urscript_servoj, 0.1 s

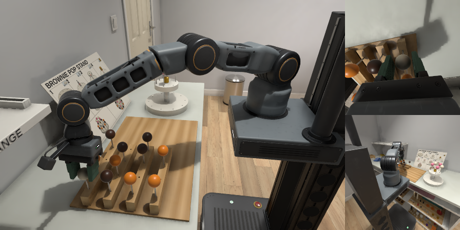R joints -32 70 42 8 64 -60, 598 364 106, 1 15 -99, 100 -2 1, 42. Torso joints 593. Base. Camera 295 760 539, 13 -85 -50, -99 -14 -1
servoj([-0.5607, 1.2189, 0.7251, 0.1332, 1.1125, -1.0412])
rq_move(140)
set_torso([0.593])
set_base([0.000, 0.000, 0.0000])

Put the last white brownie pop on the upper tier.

servoj([-0.5598, 1.2237, 0.7217, 0.1330, 1.1101, -1.0386])
rq_move(173)
set_base([0.000, 0.000, 0.0004])
